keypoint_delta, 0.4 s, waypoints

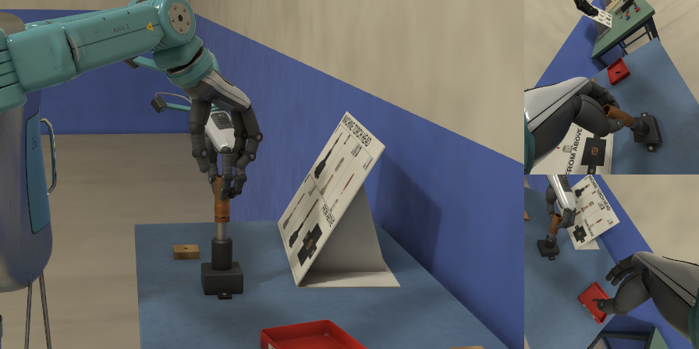R -52 249 1216, 1 100 0, 81 0 59, 40, tips 15 19 124, 24 74 125, 6 74 125. L -65 361 1503, 0 100 0, -57 0 82, 18, tips 15 -30 124, 24 -64 125, 6 -63 124. Base. Camera 545, 0 22 98, 100 -2 0

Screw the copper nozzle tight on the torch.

R501500500501500503494501497t500500500i500500500m500500500 L500501499523500492479500508t502477492i498509497m500510496 B500501500
